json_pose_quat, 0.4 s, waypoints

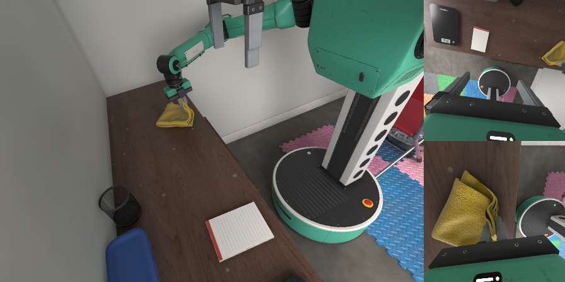R 638 -370 835, -9 -1 -100, -99 -15 9, 9. L 613 96 1213, 1 2 -100, 0 -100 -2, 110. Camera 782 423 1342, -22 -70 -68, -91 40 -12
{"right": {"position": [0.638, -0.370, 0.835], "rotation": [0.032, 0.756, -0.653, -0.031], "gripper": 0.009}, "left": {"position": [0.613, 0.096, 1.213], "rotation": [0.008, -1.000, -0.002, -0.004], "gripper": 0.110}}

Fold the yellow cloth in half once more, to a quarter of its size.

{"right": {"position": [0.639, -0.371, 0.835], "rotation": [0.032, 0.755, -0.655, -0.026], "gripper": 0.026}, "left": {"position": [0.613, 0.096, 1.214]}}
